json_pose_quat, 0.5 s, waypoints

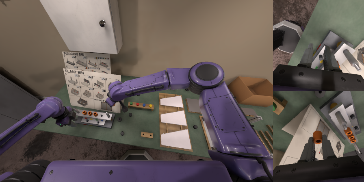R 441 161 149, 25 36 -90, -81 59 1, 22. L 329 396 90, 0 0 -100, 98 21 -1, 30. Base. Head 0 52. Camera 125 0 676, 62 0 -79, 0 -100 0
{"right": {"position": [0.441, 0.161, 0.149], "rotation": [0.196, -0.439, 0.870, 0.106], "gripper": 0.022}, "left": {"position": [0.329, 0.396, 0.090], "rotation": [0.000, -0.628, -0.779, 0.003], "gripper": 0.030}, "base": [0.000, 0.000, 0.000], "head": [0.001, 0.906]}

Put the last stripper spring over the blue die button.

{"right": {"position": [0.388, 0.243, 0.106], "rotation": [0.207, -0.498, 0.833, 0.124], "gripper": 0.000}}
